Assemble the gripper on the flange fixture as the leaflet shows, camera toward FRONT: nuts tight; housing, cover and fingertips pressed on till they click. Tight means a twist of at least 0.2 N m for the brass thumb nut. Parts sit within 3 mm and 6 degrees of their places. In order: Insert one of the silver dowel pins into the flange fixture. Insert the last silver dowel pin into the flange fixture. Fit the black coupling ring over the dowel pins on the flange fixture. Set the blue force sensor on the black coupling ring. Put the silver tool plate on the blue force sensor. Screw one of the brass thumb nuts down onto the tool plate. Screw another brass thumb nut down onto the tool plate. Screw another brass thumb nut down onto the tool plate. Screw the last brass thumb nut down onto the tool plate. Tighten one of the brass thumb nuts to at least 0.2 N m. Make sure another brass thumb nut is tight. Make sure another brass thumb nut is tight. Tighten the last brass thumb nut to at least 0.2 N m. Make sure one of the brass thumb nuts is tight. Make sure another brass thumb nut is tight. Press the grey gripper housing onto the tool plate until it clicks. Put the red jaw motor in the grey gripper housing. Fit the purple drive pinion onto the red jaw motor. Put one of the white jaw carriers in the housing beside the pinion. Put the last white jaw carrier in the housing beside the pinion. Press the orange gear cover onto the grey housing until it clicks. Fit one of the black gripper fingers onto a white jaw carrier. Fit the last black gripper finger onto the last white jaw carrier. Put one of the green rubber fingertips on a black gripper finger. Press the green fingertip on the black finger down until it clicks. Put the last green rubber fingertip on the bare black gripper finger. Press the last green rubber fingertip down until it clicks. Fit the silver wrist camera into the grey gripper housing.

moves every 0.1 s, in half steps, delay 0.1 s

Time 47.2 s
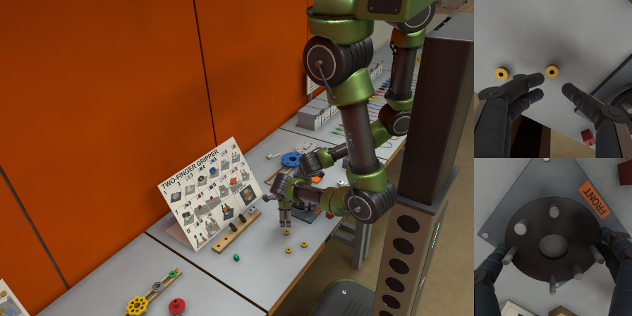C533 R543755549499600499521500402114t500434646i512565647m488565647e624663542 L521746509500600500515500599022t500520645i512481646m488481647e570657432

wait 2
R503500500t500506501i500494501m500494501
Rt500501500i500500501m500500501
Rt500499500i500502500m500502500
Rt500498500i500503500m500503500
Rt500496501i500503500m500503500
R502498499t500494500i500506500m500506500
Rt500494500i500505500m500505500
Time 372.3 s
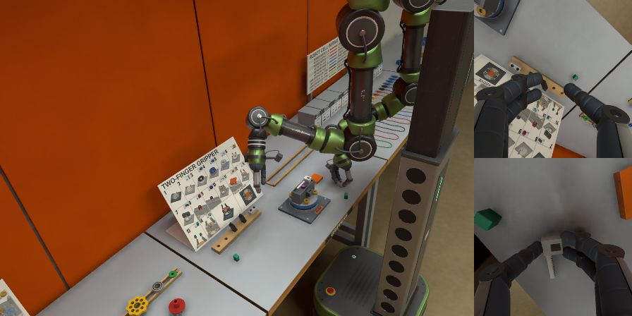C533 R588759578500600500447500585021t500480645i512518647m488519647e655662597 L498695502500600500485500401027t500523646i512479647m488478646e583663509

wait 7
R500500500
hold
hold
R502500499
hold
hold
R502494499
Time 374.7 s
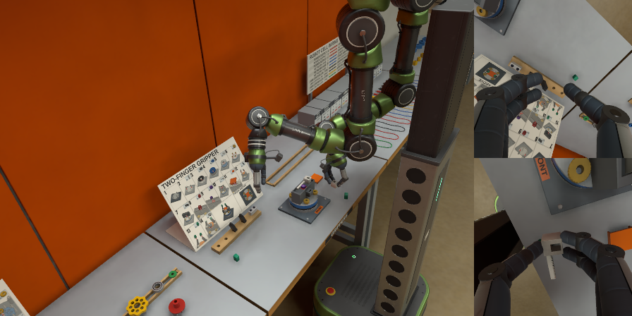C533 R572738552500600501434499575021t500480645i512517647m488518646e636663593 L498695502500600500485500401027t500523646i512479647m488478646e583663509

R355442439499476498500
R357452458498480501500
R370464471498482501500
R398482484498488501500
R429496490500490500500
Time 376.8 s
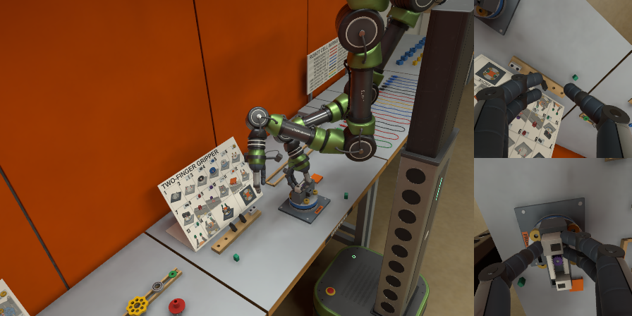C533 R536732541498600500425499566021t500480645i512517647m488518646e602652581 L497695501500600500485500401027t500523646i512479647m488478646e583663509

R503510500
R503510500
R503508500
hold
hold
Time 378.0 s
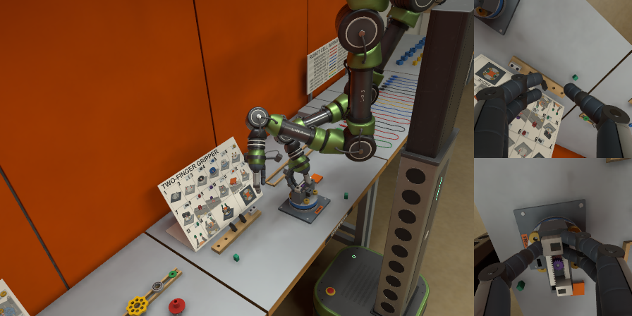C533 R536733541494600494425499566020t500480645i512517647m488518645e608655584 L497695501500600500485500401027t500523646i512479647m488478646e583663509

R507508502
R503512500
hold
R502500499
hold
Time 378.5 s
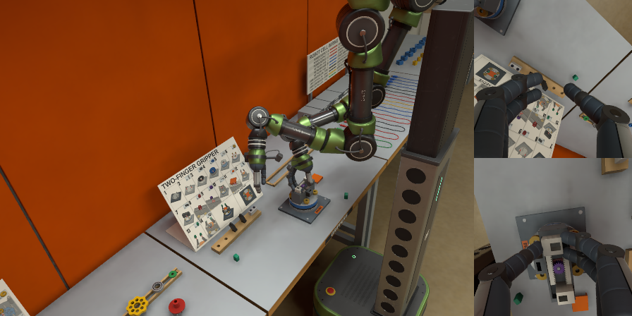C533 R537734541487598487425499566020t500480645i512517647m488518645e610656586 L498695502500600500485500401027t500523646i512479647m488478646e583663509

hold
hold
hold
hold
hold
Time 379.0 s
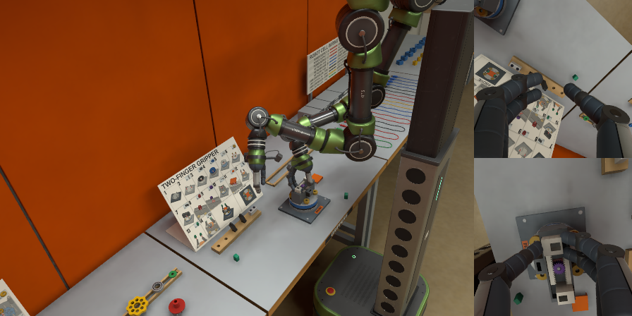C533 R537733541487598487425499566021t500480645i512517647m488518645e611656586 L498695501500600500485500401027t500523646i512479647m488478646e583663509

R503500500t500505499i500496499m500497500
Rt500499500i500499500m500499500
Rt500498500i500502500m500502500
Rt500497500i500503500m500503500
Rt500498500i500504500m500504500
Rt500498500
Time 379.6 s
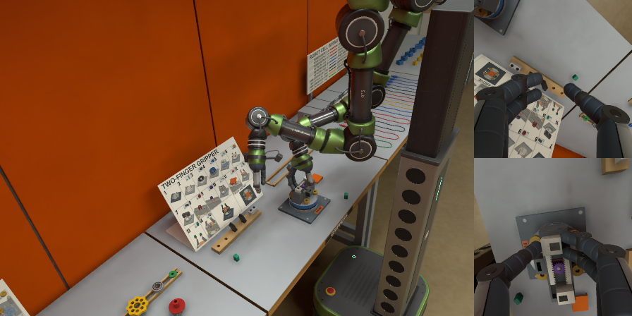C533 R537734541487598487425499566025t500477646i512519647m488519645e611656586 L497695501500600500485500401027t500523646i512479647m488478646e583663509

Rm500504501
Rm500504501
R503490500
R503478500m500505501
R503466500
R503460500i500502500m500500501
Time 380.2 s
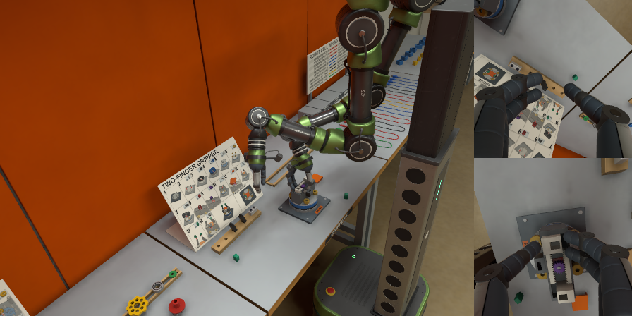C533 R537732541487598487425499566030t500476646i512522647m488524646e611657586 L497695501500600500485500401027t500523646i512479647m488478646e583663509

R503466500
R503478500
hold
R503496500
hold
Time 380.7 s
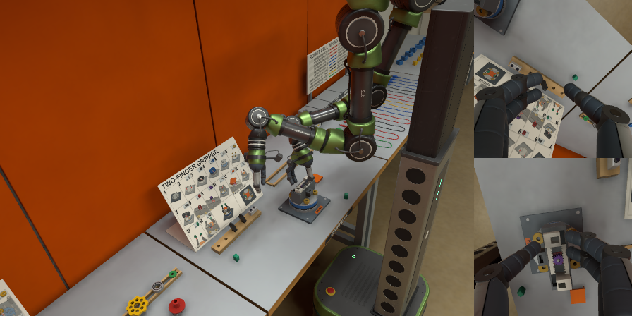C533 R537727541487598487425499566031t500476646i512524647m488523647e612657586 L497695501500600500485500401027t500523646i512479647m488478646e583663509

hold
R506484508t500492500i500507500m500508500
R511474520t500484500i500515500m500516500
R527474550503498498500
R543488583506498495500
R559512614509498493500
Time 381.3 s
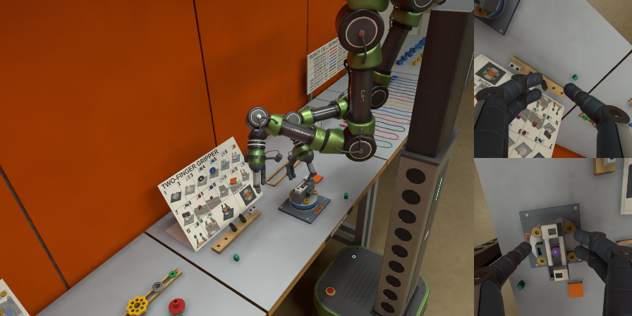C533 R540724547488598488425499566059t500461646i512537647m488538647e616658589 L497695501500600500485500401027t500523646i512479647m488478646e583663509

R569536632513498490500
R571556638511498488500
R571570638511496488500
R567582633511496488500
R565590627513496490500
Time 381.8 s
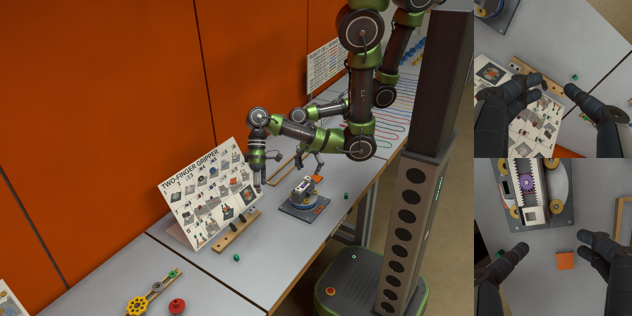C533 R553734574495600494423500564062t500460646i512538647m488539647e627661595 L498695502500600500485500401027t500523646i512479647m488478646e583663509

R558596612511498491500
R548592592509498493500
R535580564
R523562538
R512538518
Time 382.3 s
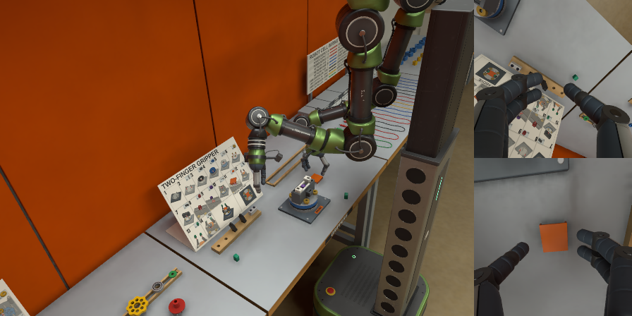C533 R562751592500600499422501563062t500460646i512538647m488539647e627661597 L498695502500600500485500401027t500523646i512479647m488478646e583663509

hold
R502506503
hold
hold
hold
R503510500501500502500
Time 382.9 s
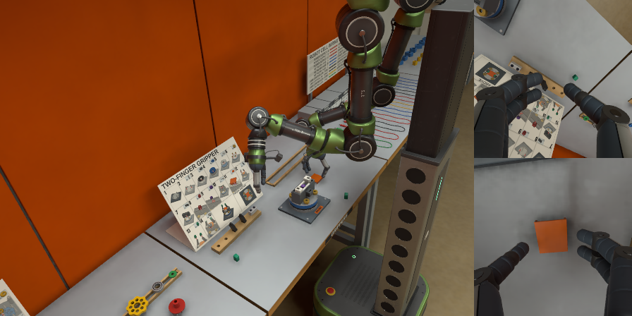C533 R562754593500600500422500563062t500460646i512538647m488539647e626661598 L498695502500600500485500401027t500523646i512479647m488478646e583663509

R504522499502500503500
R504534499
R503538498502500503500
R502534499
R502526499
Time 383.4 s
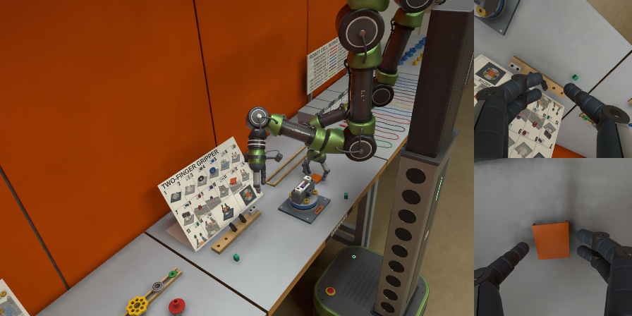C533 R562760593498600501422498563062t500460646i512538647m488539647e624661598 L498695502500600500485500401027t500523646i512479647m488478646e583663509

hold
R503506500
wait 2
Rt500504500i500496499m500496500
Rt500505500i500495499m500495500
Ri500495500 L503498500
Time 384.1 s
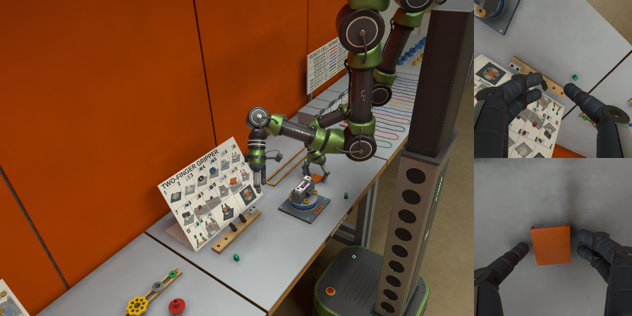C533 R562761593499600501422499563060t500460645i512537647m488538647e623661598 L498695501500600500485500401027t500523646i512479647m488478646e583663509

Rt500505500i500495500m500495500
Ri500495500m500495500
Rt500505500i500495500m500495500
Rt500500501i500495500m500495500
Ri500495500m500495500
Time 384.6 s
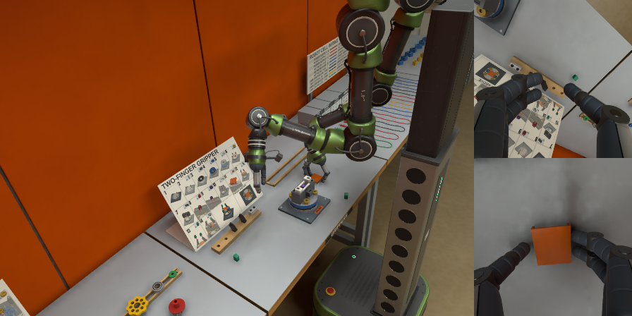C533 R562761593499600501422499563052t500462645i512530647m488531647e623661598 L498695502500600500485500401027t500523646i512479647m488478646e583663509

Ri500495500m500495500
Ri500495500m500495500
Ri500495500m500495500
Ri500495500m500495500
Ri500495500m500495500
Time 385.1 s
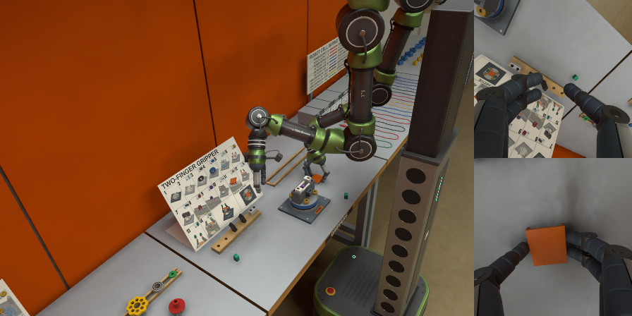C533 R562761593499600501422499563046t500461646i512523647m488524647e623661598 L498695502500600500485500401027t500523646i512479647m488478646e583663509

Ri500500499m500495500
Rt500503499i500498499m500498499
Rt500507499i500496499m500496499
Rt500511498i500493498m500494498
Rt500512498i500493498m500493498
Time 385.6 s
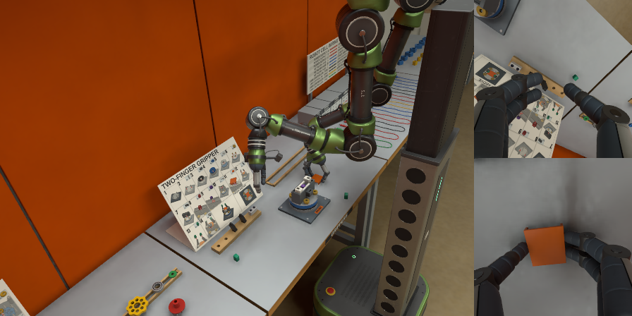C533 R562761593499600501422499563044t500461645i512522646m488522647e623661598 L498695502500600500485500401027t500523646i512479647m488478646e583663509

R503504500t500511499i500493498
Rm500493498
Ri500492498
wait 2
R503492500
R503480500
R503464500
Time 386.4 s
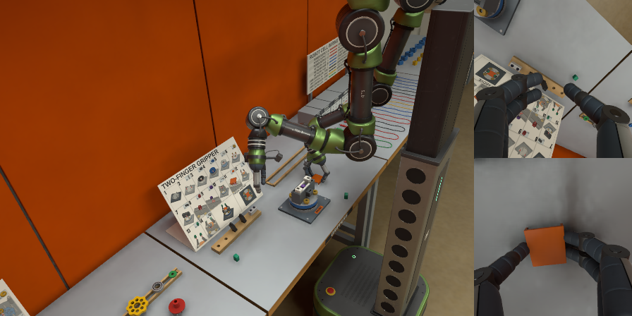C533 R562760593498600501422498563042t500462645i512521646m488522646e624661598 L498695502500600500485500401027t500523646i512479647m488478646e583663509

R502448499501500502500
R489420493502502506500
R475394481502504509500
R455376456500506513500
R443372431500506513500
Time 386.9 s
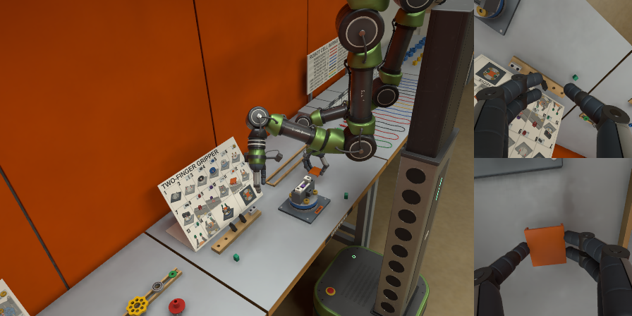C533 R559744590494600502424494564042t500462645i512521646m488522646e631662597 L498695502500600500485500401027t500523646i512479647m488478646e583663509

R435386398497504510500
R435404373
R440432354496500498500
R449456349497496492500
R460480363497494490500
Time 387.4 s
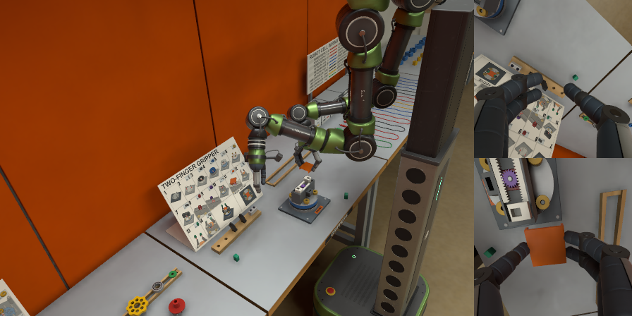C533 R546727566492600501425493565042t500462645i512521646m488522646e622660592 L498695502500600500485500401027t500523646i512479647m488478646e583663509

R469498387498494488500
R482514420500494490500
R492522448499494493500
R500520472499496496500
hold
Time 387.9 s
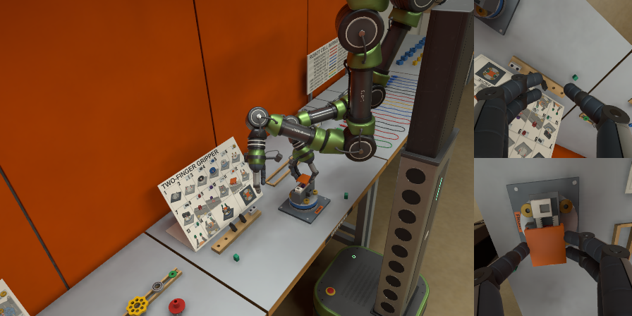C533 R542729550498600501422498562042t500462645i512521646m488522646e610656586 L497695501500600500485500401027t500523646i512479647m488478646e583663509

hold
hold
hold
R497500505500502500500
R492502509497504500500
R492510509
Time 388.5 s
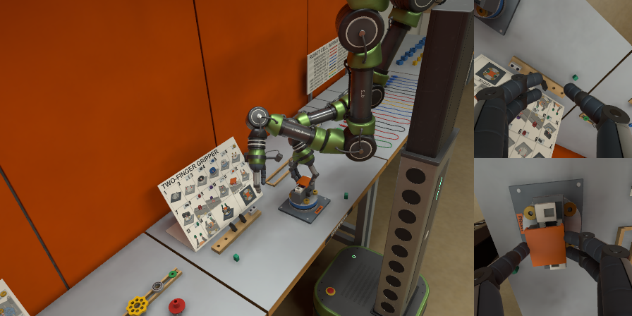C533 R542729550499600501422498562042t500462645i512521646m488522646e609656585 L498695501500600500485500401027t500523646i512479647m488478646e583663509

R497518505498504501500
R500520503
R503516500
R503512500500500500500
R503510500
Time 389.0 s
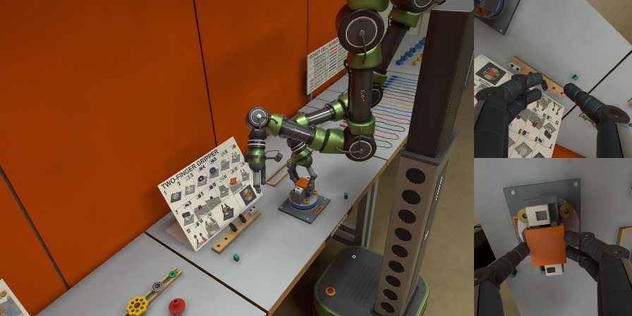C533 R540733550498600500423499564042t500462645i512521646m488522646e608655586 L497695502500600500485500401027t500523646i512479647m488478646e583663509

R503510500
R503510500
hold
hold
R503500500
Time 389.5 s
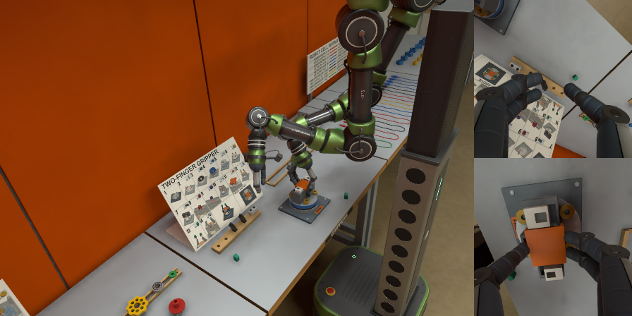C533 R540734550499600500423499564042t500462645i512521646m488522646e607655585 L497695501500600500485500401027t500523646i512479647m488478646e583663509

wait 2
Rt500519496i500486495m500486495
Rt500530491i500478491m500478491
Rt500534489i500475490m500475490
Rt500534489i500474490m500475490
R503502500
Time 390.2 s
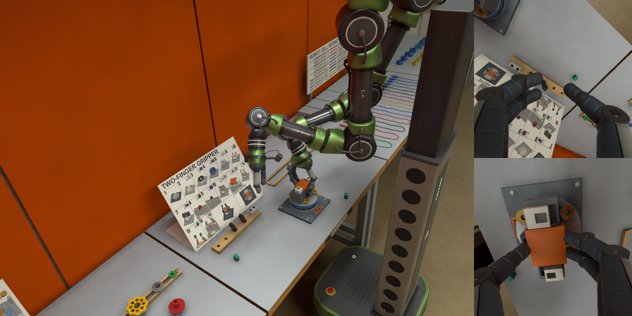C533 R541735550499600500423499564040t500464645i512521646m488521646e607655585 L498695501500600500485500401027t500523646i512479647m488478646e583663509

R503504500
R503508500i500474489
R503508500
R500506500
hold
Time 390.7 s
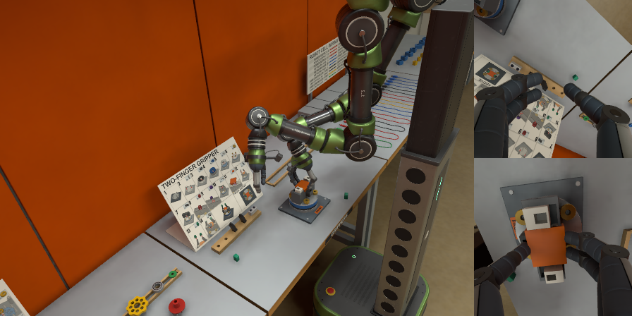C533 R541736550499600500423499564040t500464645i512521646m488521646e607655585 L498695502500600500485500401027t500523646i512479647m488478646e583663509

R500504500
hold
hold
R502500499
hold
hold
hold
R503498500
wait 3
